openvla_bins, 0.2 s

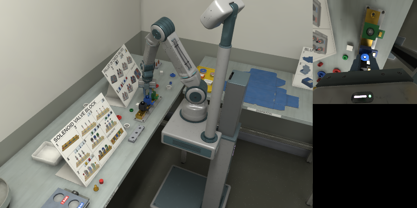R -58 -56 1811, -1 80 60, 99 7 -8, 25. Base. Camera 1148, 1 -80 -60

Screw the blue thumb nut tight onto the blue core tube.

128 128 128 127 201 182 29 128 128 128
